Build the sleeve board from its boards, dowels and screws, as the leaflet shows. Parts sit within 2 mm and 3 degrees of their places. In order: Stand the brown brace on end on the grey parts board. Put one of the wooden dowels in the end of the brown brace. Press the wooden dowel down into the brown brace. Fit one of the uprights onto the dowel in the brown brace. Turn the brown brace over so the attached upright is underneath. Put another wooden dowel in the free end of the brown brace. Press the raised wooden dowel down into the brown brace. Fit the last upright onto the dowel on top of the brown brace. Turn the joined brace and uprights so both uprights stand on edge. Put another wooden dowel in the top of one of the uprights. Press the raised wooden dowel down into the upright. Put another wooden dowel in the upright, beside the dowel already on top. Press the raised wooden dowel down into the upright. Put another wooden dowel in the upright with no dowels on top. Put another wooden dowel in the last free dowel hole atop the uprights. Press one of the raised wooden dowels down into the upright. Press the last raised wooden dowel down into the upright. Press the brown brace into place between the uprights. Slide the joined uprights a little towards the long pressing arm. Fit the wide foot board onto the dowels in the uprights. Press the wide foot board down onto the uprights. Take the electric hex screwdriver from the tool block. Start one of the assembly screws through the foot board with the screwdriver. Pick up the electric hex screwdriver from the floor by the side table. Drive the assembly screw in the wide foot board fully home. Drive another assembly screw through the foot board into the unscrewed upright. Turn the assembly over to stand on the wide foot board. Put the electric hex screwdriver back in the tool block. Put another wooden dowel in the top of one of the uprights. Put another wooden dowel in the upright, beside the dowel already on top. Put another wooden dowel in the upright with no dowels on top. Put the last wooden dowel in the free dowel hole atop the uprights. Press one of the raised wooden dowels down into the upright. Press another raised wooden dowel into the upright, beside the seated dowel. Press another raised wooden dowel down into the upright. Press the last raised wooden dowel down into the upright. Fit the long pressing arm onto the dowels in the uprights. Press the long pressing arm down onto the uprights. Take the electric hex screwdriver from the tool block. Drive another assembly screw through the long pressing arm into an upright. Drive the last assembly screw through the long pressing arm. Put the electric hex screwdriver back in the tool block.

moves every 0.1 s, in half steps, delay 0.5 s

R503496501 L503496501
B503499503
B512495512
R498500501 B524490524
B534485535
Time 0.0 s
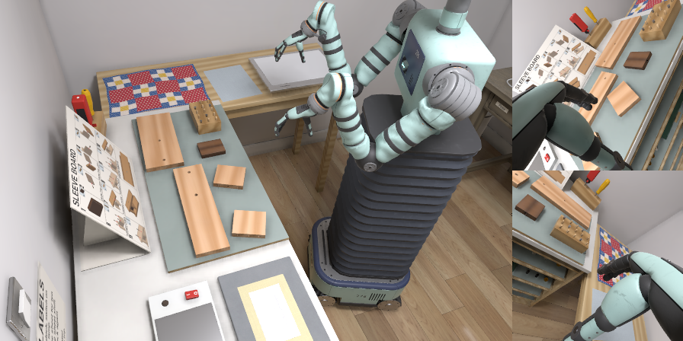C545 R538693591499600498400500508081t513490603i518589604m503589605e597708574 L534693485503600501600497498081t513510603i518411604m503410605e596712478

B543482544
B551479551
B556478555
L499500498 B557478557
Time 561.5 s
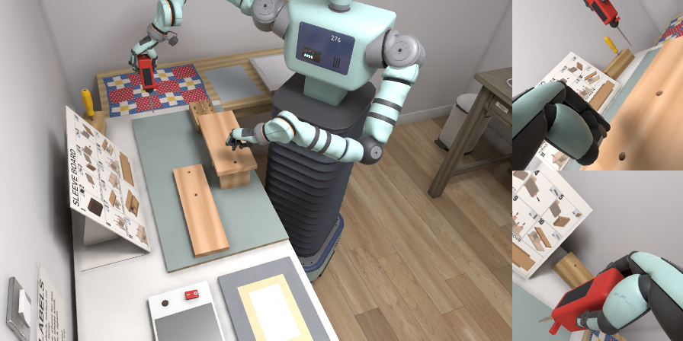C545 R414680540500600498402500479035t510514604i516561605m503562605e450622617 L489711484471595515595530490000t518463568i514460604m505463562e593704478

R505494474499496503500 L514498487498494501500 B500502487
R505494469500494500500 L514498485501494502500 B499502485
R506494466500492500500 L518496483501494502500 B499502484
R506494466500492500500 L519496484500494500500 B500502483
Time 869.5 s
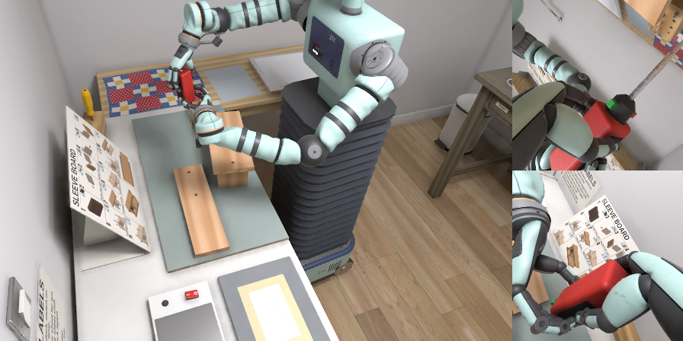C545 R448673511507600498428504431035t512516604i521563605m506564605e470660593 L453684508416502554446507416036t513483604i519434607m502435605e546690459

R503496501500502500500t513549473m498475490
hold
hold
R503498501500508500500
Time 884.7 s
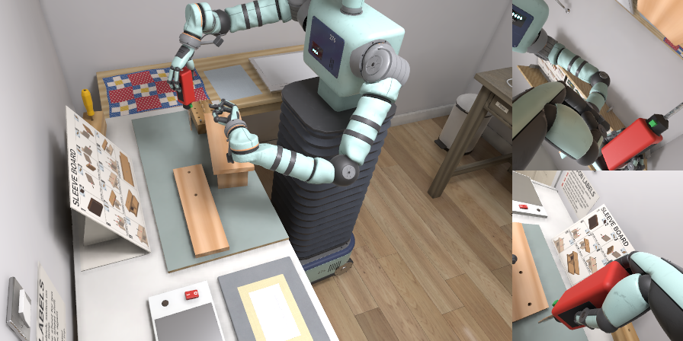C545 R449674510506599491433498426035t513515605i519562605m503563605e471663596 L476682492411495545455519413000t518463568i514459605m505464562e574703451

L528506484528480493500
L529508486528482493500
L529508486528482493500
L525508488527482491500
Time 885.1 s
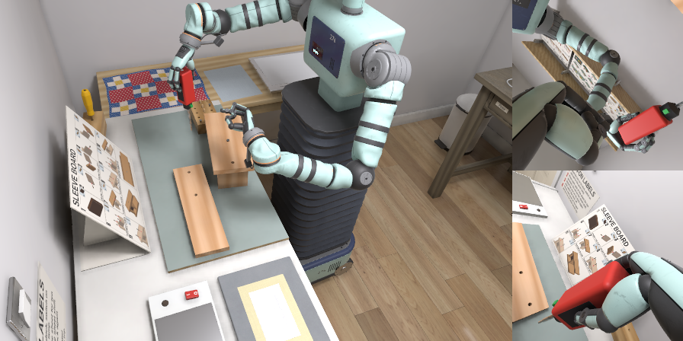C545 R449674510506599491433498426035t513515605i519562605m503563605e471663596 L485680485405487529468537413000t518463568i514459605m505464562e587711458

L523510491528484488500
R505494501 L517510493526484485500
R509494499 L513512495525486483500
R516496500 L513512495527486482500
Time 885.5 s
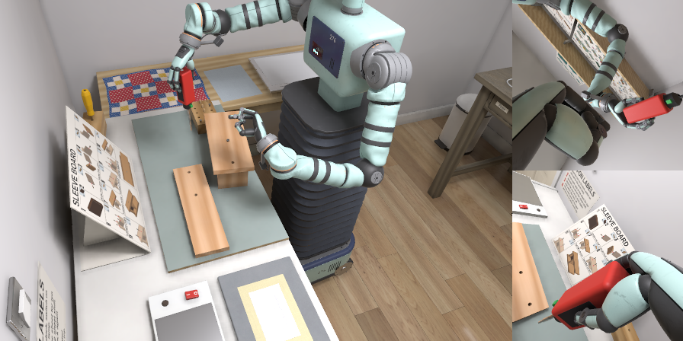C545 R449674510506599491433498426035t513515605i519562605m503563605e471663596 L491682481401489511484557420000t518463568i514459605m505464562e597717468

R525496499501500502500e501506495 L514512496527486482500
R534496499 L512512500524486481500
R540496497503500501500 L509512499523488480500
R542496496504500502500 L507514500524490477500
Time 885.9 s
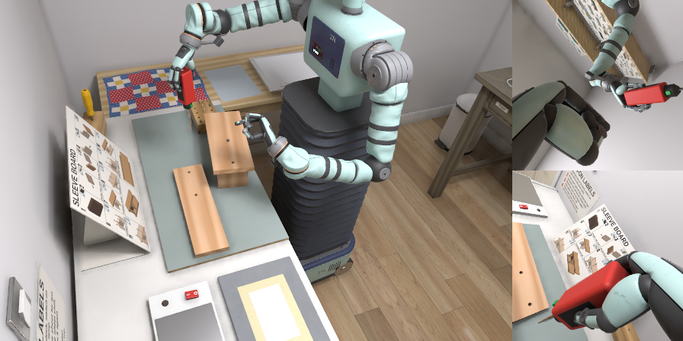C545 R449674510506599491433498426035t513515605i519562605m503563605e471663596 L494685478400499497501573432000t518463568i514459605m505464562e605719476

R545496494504500502500 L506518503523490475500
R544496493 L505518504523492475500
R543496494503500501500 L505516504523494475500
R544498495504500502500 L504518502521494476500
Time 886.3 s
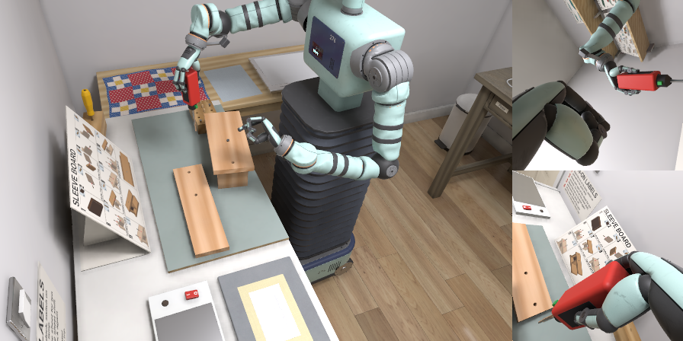C545 R455674509506600492432498426035t513515605i519562605m503563605e471663595 L496688477402515488519584449000t518463568i514459605m505464562e612719477

R542498496 L502520503520492474500
R542496496503500501500 L500518507518494471500e473444430
R545496497 L498516508517498469500
R542500496503500501500e502494480 L497518506517500469500
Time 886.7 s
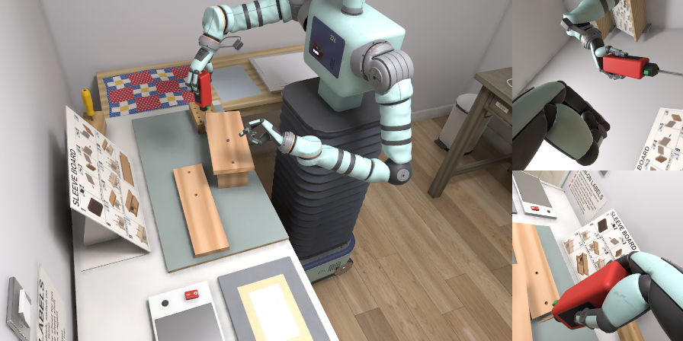C545 R464674508504600494432498426035t513515605i519562605m503563605e471661593 L497693477407535486538586466000t518463568i514459605m505464562e616709457

R540504497503500501500 L497520506516502468500
R530510499501500502500 L497518506516502468500
R516512500 L495518507516502468500
R508512502 L494520510514504469500
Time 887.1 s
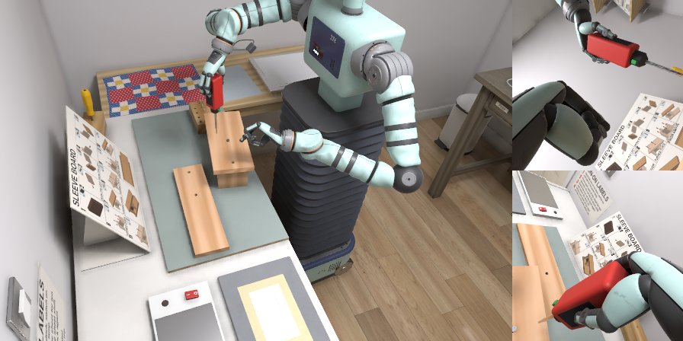C545 R474675506502600496432499427035t513515605i519562605m503563605e471659590 L497698478417555489556581482000t518463568i514459605m505464562e611698443

R505506504 L496518509511508468500
R502500503 L496516509510510466500
L497516511510508466500
L498522508510508469500
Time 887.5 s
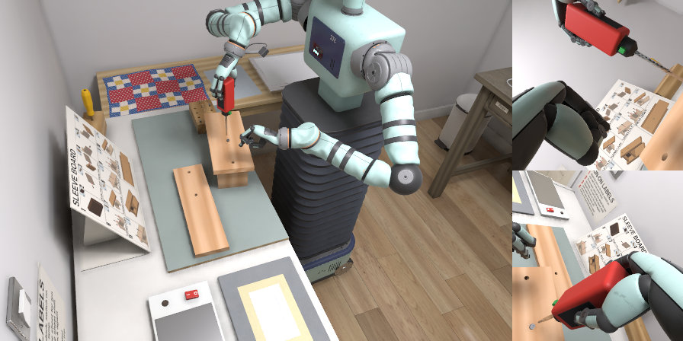C545 R481677505501600498432499427035t513515605i519562605m503563605e471660587 L496703479433574498574567491000t518463568i514459605m505464562e604689435

L499530505508508474500e464462486
L500534507504506484500
L501532506502502492500
L502524503
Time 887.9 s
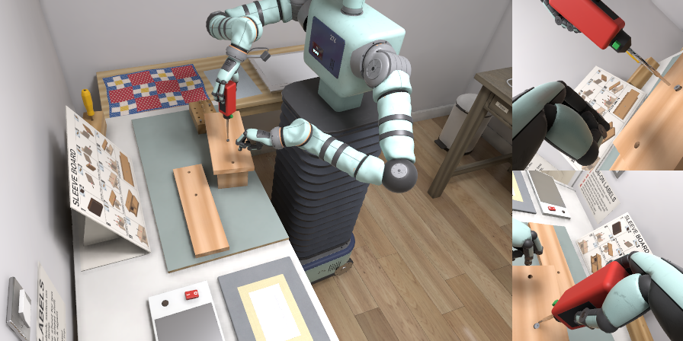C545 R481679505501600498432499427035t513515605i519562605m503563605e472661587 L495708481453588509588547492000t518463568i514459605m505464562e595679428

Rt507549472i498467487m501479492 L502516503
hold
L501500502
hold
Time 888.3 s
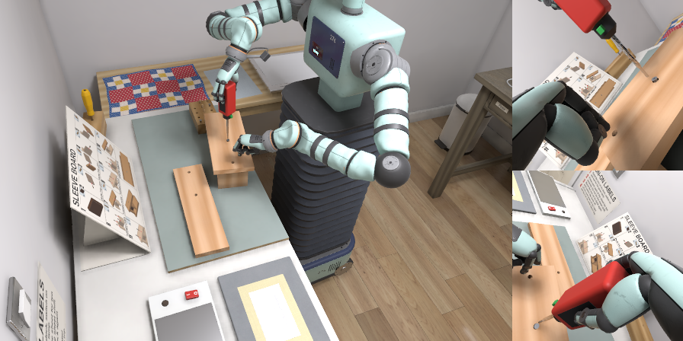C545 R481679505501600498432499427035t513515605i519562605m503563605e472661587 L495716482469594515594533490000t518463568i514459605m505464562e590676427

hold
hold
hold
R500494504
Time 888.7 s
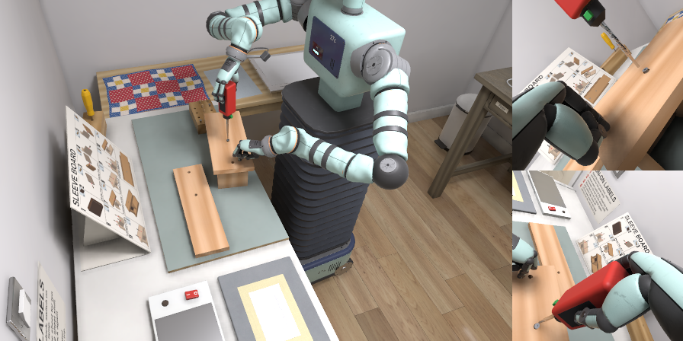C545 R481679505501600498432499427035t514515605i517563605m504563605e472661587 L495719482469594515594532490000t518463568i514459605m505464562e590677428

R501494506
R501494506
hold
hold
Rt504548473i501467487m501480492
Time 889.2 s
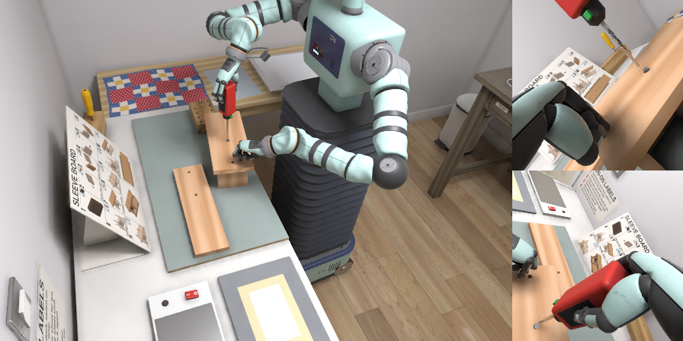C545 R481679505501600498432499427035t514515605i517563605m504563605e472661587 L495720482469594515594532490000t518463568i514459605m505464562e590677428

L502502503
L502506503
Ri503468488 L501508502
L501510502i500501500
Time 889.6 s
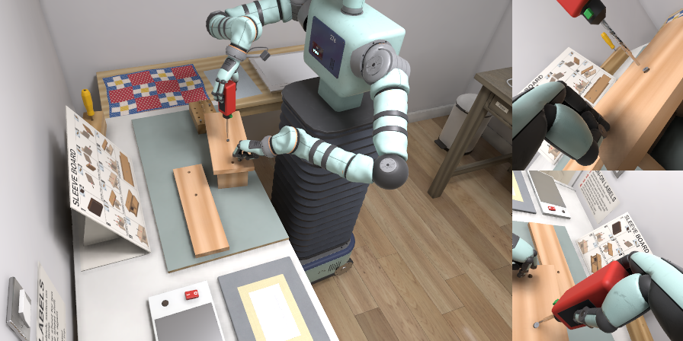C545 R481679506501600498432499427035t514515605i516563605m504563605e472660588 L495720482469594515594532490000t518463568i514459605m505464562e590677428

L501516502
L501520502
L501522502
L498524501
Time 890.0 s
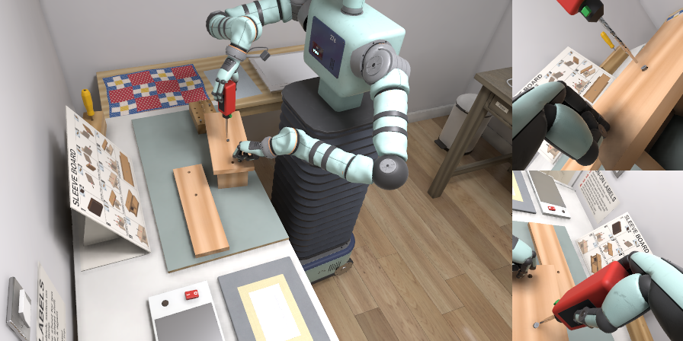C545 R481679506501600498432499427035t514515605i514563605m504563605e472660588 L495721482469594515594533490000t518463568i514460605m505464562e590678428

hold
Rt503548473 L498526501
hold
hold
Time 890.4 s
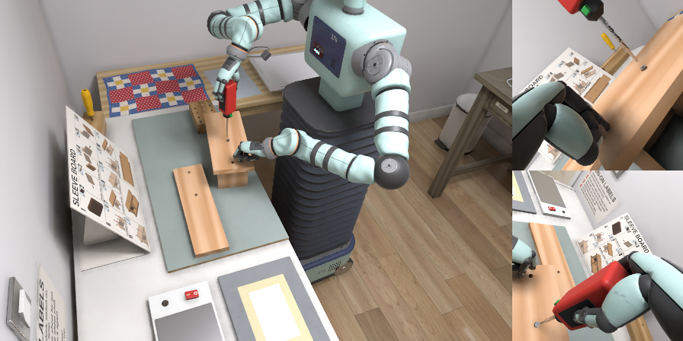C545 R482679506501600498432499427035t514515605i513563605m504563605e472661588 L495721482468593515594534490000t518463568i514458605m505464562e591679429

hold
hold
hold
R497498499t504548473
R497500499
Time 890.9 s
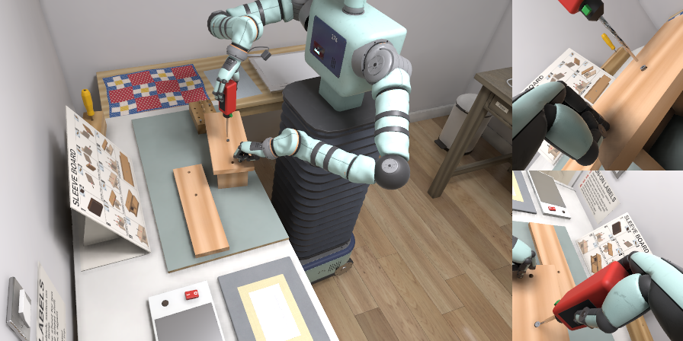C545 R482679506501600498432499427035t513515604i513563605m504563605e472661588 L495721482468593515593534490000t518463568i514458605m505464562e591679429

R497504499 Li501503499
R497506499
R497504499 Li501504499
R497500499 Li501505498
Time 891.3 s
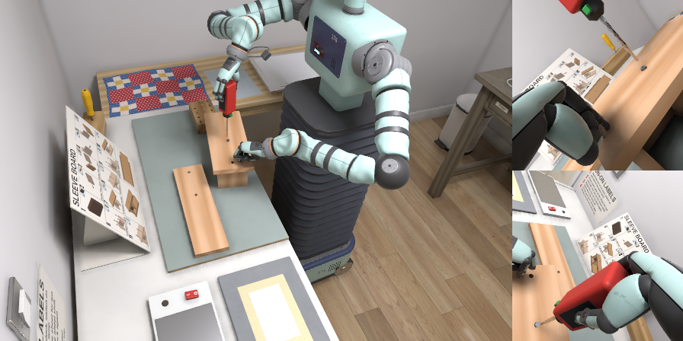C545 R482679506501600498432499427035t512515604i513563605m504563605e472661588 L495721482468593516593534490000t518463568i514458605m505464562e591679429

R497498499
hold
hold
Li501506498
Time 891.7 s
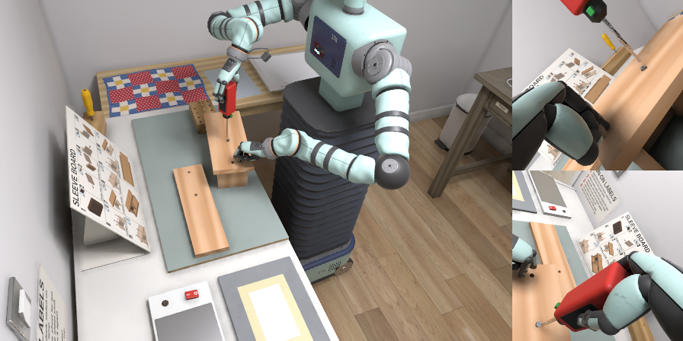C545 R482680506501600498432499427035t509515604i513562605m504563605e472662588 L495721482467593515593534490000t518463568i514458605m505464562e591679429

hold
R495498499
R494498497 Li501506498
R495498499
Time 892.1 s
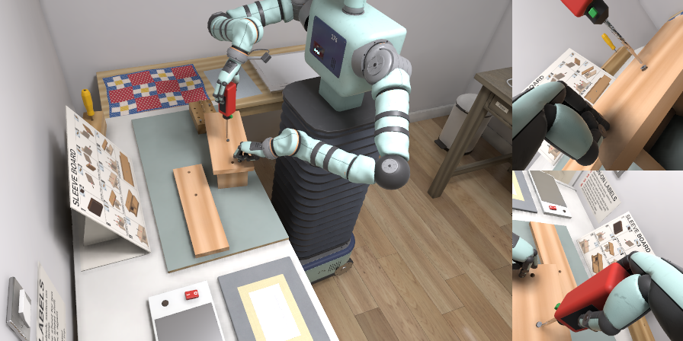C545 R482681506501600498432499427035t508515604i513562605m504563605e472662588 L495721482467593515593534490000t518463568i514458605m505464562e591679429

L499526503
Li500505498
Rt510549474m500480493 Li500505498
hold
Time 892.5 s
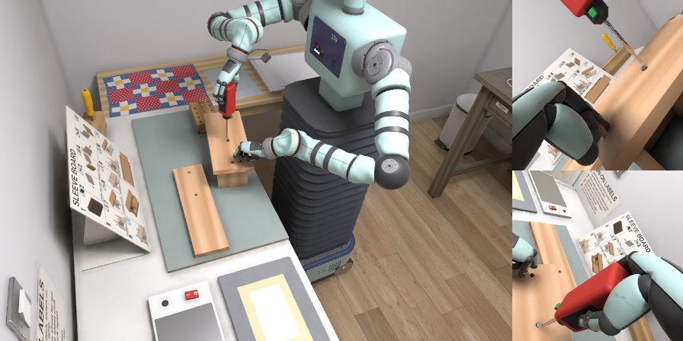C545 R481681505501600498432499427035t508515604i513562605m504563605e472662587 L495721482468593515593534490000t518463568i515459605m505464562e591679429

R499498503
R503498505497500499500
R504498507495500499500
R502498508495500499500
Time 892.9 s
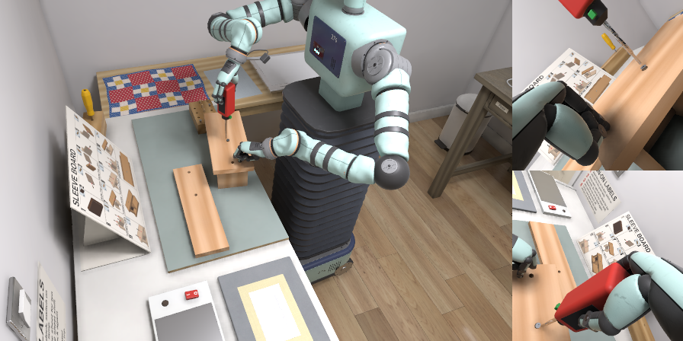C545 R481681505501600498432499427035t508515604i513562605m504563605e472662587 L495721482468593516593534490000t518463568i514459605m505464562e591679429

R500496507496500500500
hold
hold
Li500503499
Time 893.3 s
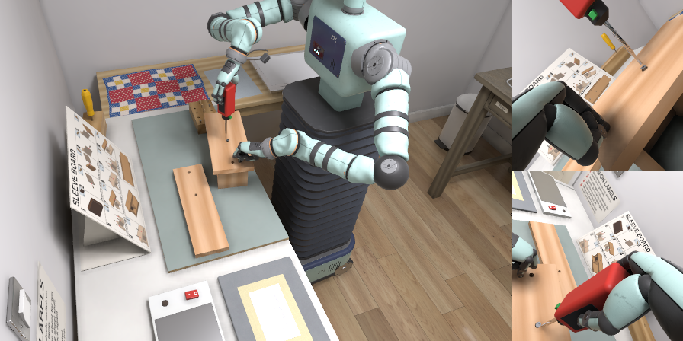C545 R482681506502600496432498427035t509515604i513562605m503563605e472663589 L495721482468593516593534490000t518463568i514460604m505464562e591679429

R500498500t510549473i504469488m501480492
hold
hold
hold
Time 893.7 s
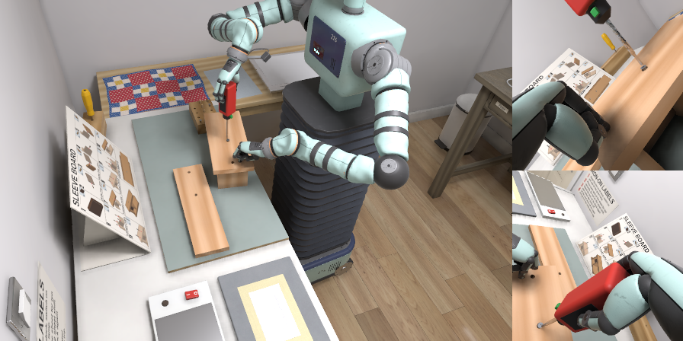C545 R482681507502600493432496427035t509515604i513562605m503563605e472664590 L495721482468593515593534490000t518463568i514460604m505464562e591679429

R499496498
hold
R499498498
hold
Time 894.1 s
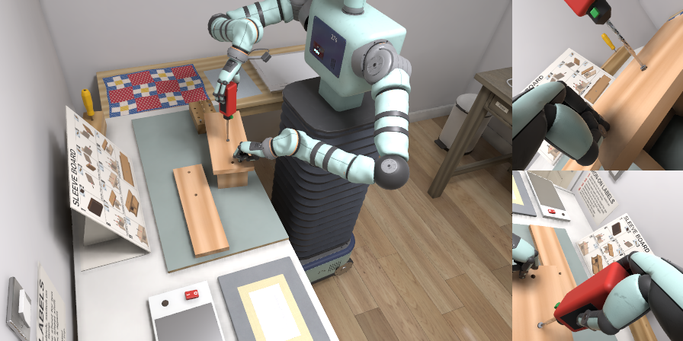C545 R482681507502600494432496427035t510515604i515562605m502563605e472664590 L495721482468593516593534490000t518463568i514459605m505464562e591679429

R499500498
hold
R498500501
R498502501 Li500504498
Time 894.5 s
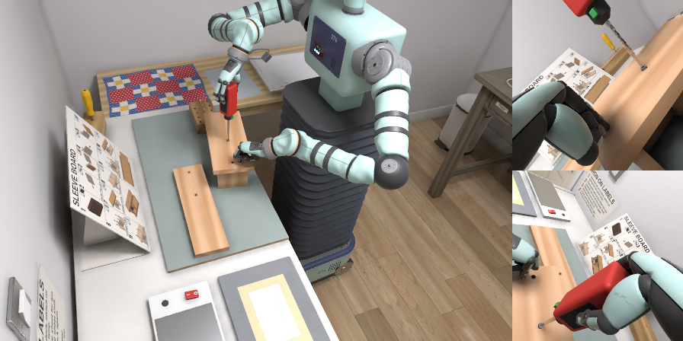C545 R482681507502600494432496427035t511515604i515562605m502563605e472664590 L495721482468593516593534490000t518463568i514459605m505464562e591679429

R498502501 Li500503498
hold
Li500502499
hold
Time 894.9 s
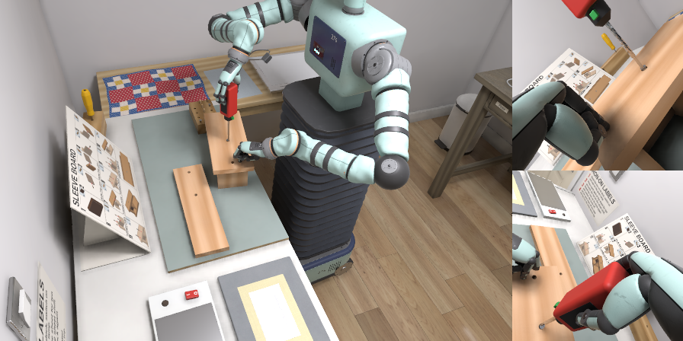C545 R483682507502600494432496427035t511515604i515562605m502563605e472665590 L495721482468593516593534490000t518463568i514459605m505464562e591679429

Li500501499
hold
Li500500499
hold
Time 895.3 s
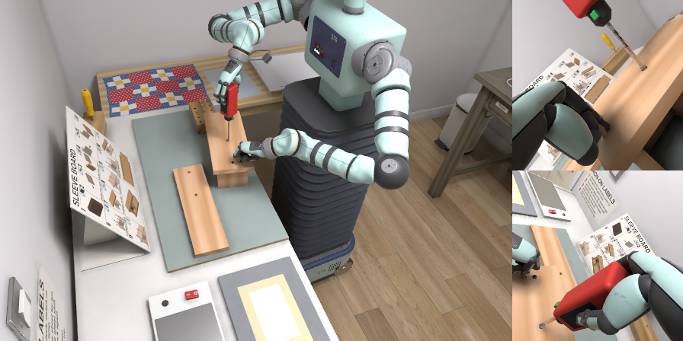C545 R483682507501600493432496427035t511515604i515562605m502563605e472665590 L495721482468593515593534490000t518463568i514459605m505464562e591679429

Li499500500
Li499499500
R496500500
R494500501499500498500
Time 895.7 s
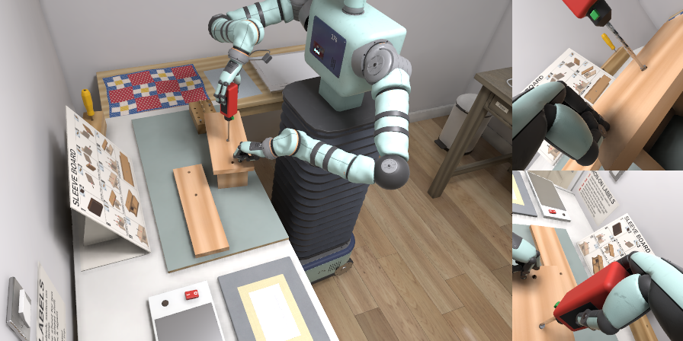C545 R483682507501600493432496427035t511515604i515562605m502563605e472665590 L495721482468593515593534490000t518463568i514459605m505464562e591679429

Re503510501 Li499499500
R495500503 L498526501
R495500503
R494500501
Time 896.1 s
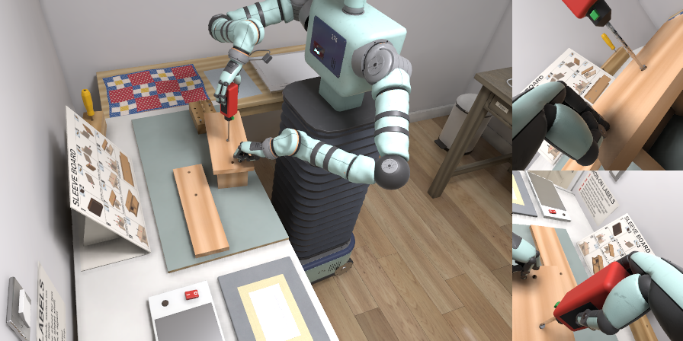C545 R483682507502600493432496427035t511515604i515562605m502563605e472665590 L495721482468593515593534490000t518463568i514458605m505464562e591679429

R494502501 Li499498500
Li499498500
Li499498500
R497504499 Li499498500
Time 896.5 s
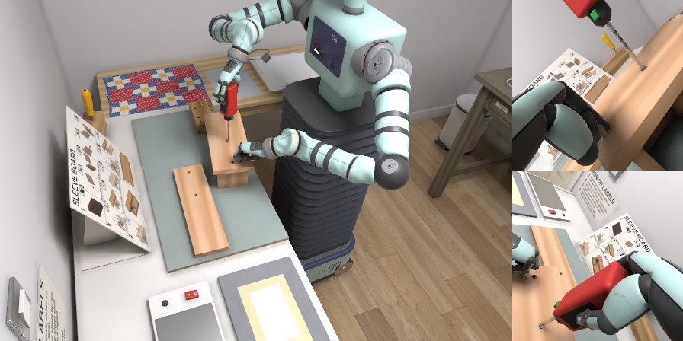C545 R482682507502600493432496427035t511515604i515562605m502563605e472666590 L495721482468593516593534490000t518463568i514458605m505464562e591679429

Li499498500
Li499498500
Li499498500
hold
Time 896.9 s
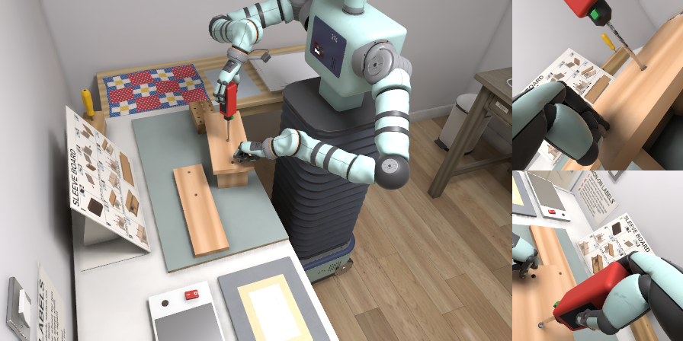C545 R482682507502600493432496427035t511515604i515562605m502563605e472666591 L495721482468593515593534490000t518463568i514458605m505464562e591679429

Li499498500
hold
Li499497500
hold
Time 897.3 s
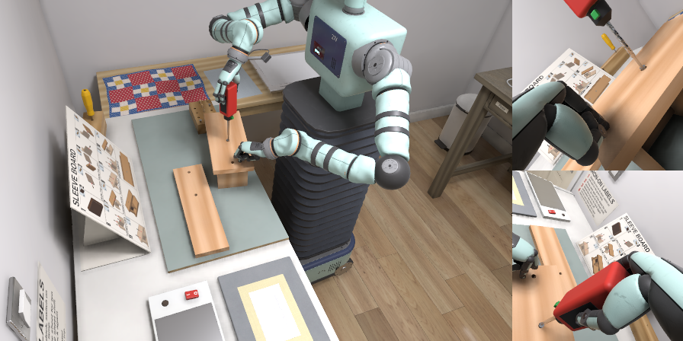C545 R482682507502600493432496427035t511515604i515562605m502563605e472666591 L495721482467593515593534490000t518463568i514458605m505464562e591679429

hold
hold
hold
hold
